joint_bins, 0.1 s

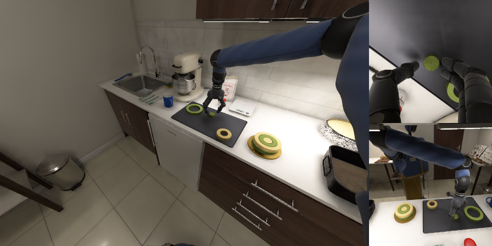R joints 113 18 -124 81 -68 25 51, 901 -104 51, 1 -1 -100, -18 98 -1, 52, tips 0 -39 176, 15 36 178, -15 36 178. Torso joints 630. Camera 142 7 556, 76 10 -64, 13 -99 0

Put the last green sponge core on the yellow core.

127 128 128 128 129 127 128 70 128 132 128 128 123 128 128 123 128 128
